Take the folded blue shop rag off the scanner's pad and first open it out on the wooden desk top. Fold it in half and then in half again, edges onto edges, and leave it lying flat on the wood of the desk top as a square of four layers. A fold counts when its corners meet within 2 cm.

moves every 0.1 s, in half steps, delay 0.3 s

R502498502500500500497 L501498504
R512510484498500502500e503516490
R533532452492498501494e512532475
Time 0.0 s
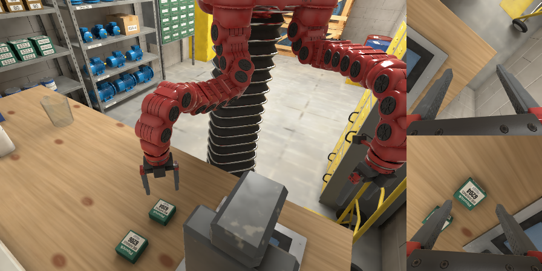C538 R472642360500600500597500522080e496580403 L613628344500600500597499523080e616549393

R559546428490500501500e532538462
R582546419490500501496e555530451
R601534428494502499500e576512446
R616520440496502499495e598492451
R626510453498500498500e601486460 L503496507
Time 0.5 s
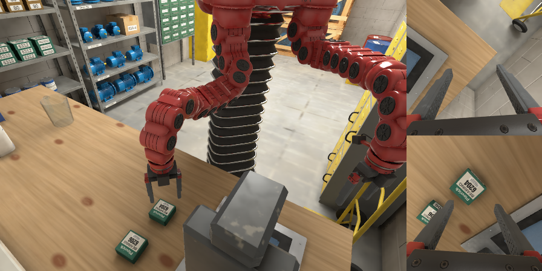C538 R477647354500600498597501523070e497583401 L612629344500600500597499523080e616550393

R633504461497498495497e598486468
R635498463495496495500
R634500469493494493497
R631502472489490492500 L499498506
R625502474487486490500
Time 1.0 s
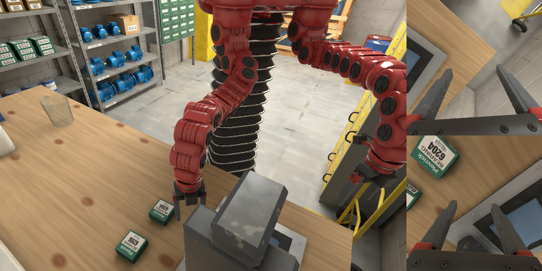C538 R498651342501600495597500522062e512583393 L613628344500600500597500523080e616549393

R617500476483484490500e538524516
R610500479479482491496e515540522
R604502483477480491500e488558529
R601508488475476490500e475566533
R598510490471476490500e473566532
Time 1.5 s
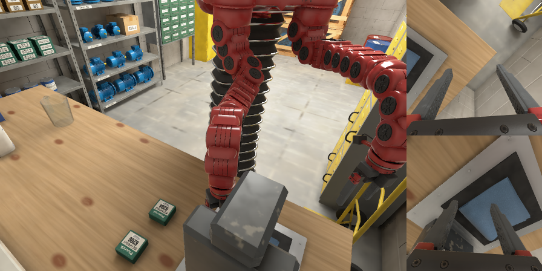C538 R521651336507599488596497529055e525584393 L613628344500600500597500523080e616549393

R598514492467476487497e474564539
R594514491464478487500e476566543 Le499512496
R594514491460478484500
R590514493456480482500
R581512498456482480500
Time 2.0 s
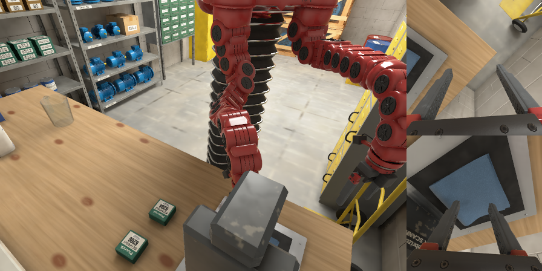C538 R540653332514595473590499543052e522595399 L613629344500600501597500523080e616549393

R565506499462486480500
R540504502476492486497
R522498501485496490497
R506498503495498495497
hold
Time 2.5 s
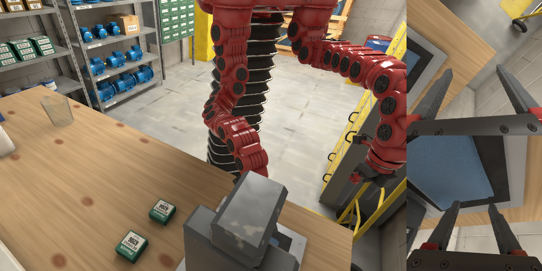C538 R555656331527584453585502553052e517607408 L613628344500600500597500523080e616549393

hold
hold
hold
hold
hold
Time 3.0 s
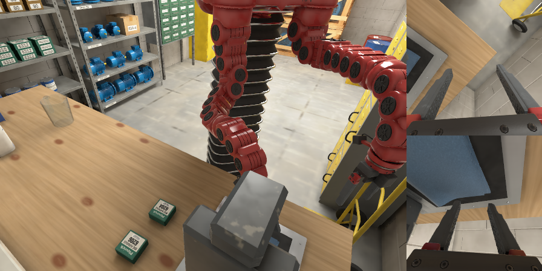C538 R557656331531581450584502554049e516609411 L613628344500600500597500523080e616549393

R502496502
R501494504
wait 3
R502498500
R505508495
R510522489498500500500
R512536486
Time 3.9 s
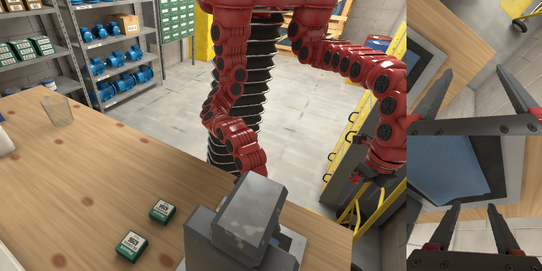C538 R557656331531581450584502554049e515609411 L613628344500600500597500523080e616549393

R512546484
R510536489
hold
hold
hold
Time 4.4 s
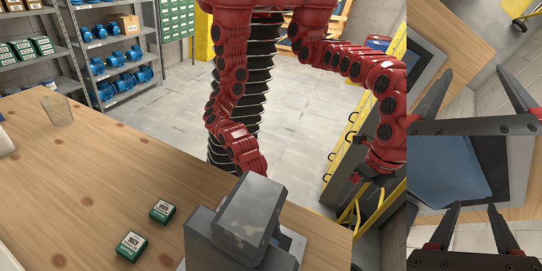C538 R558662328531581449584502554049e519612410 L613628344500600500597500523080e616549393

hold
R500498500
R500502500
R500508502
R502512502
R502514502
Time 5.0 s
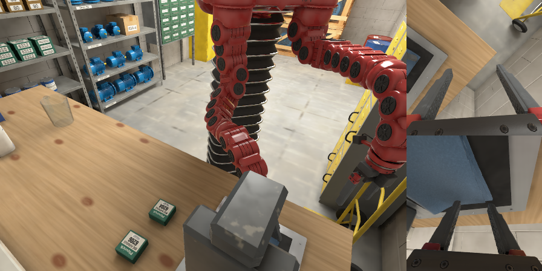C538 R559663328531581449584502554049e520613410 L613628344500600500597500523080e616549393

R502512502
R500512502
R500514502
R500496502 L501498504
R500496502
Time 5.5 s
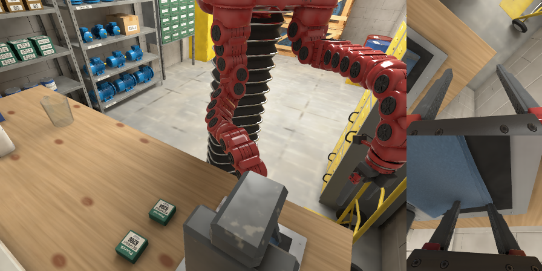C538 R559666328531580449584502554049e521614410 L613628344500600500597500523080e616549393

hold
hold
hold
hold
hold
